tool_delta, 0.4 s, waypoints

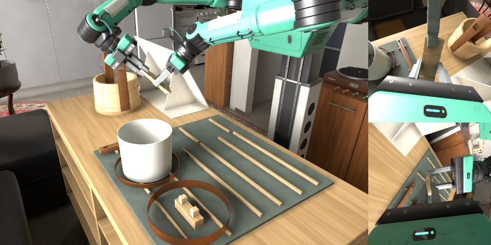R -138 300 978, 73 68 9, 69 -73 -5, 10. L -90 335 980, -69 72 5, 7 0 100, 41. Base. Camera 541, 0 45 89, 100 0 0

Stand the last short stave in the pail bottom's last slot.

R500500500500500500490 L500501500500500500510 B500500500
